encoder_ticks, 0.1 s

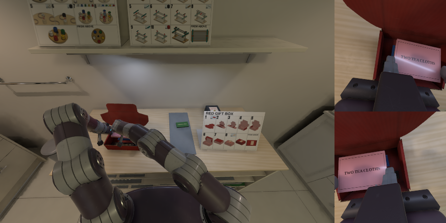R joints -52 67 6 44 -27 52 70, 499 253 121, 42 -4 -91, -6 -100 1, 0. L joints 32 35 19 93 53 17 -84, 510 408 123, 43 -1 -90, -5 -100 -2, 0. Torso joints 701. Base. Camera 25 2 801, 72 -1 -69, -1 -100 0
1451,2816,2114,2547,1742,2640,2849,0,2410,2450,2270,3105,2650,2241,1091,0,701,0,0,2048

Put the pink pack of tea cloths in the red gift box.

1450,2814,2115,2548,1744,2630,2849,0,2409,2450,2270,3109,2649,2246,1094,0,701,0,0,2048
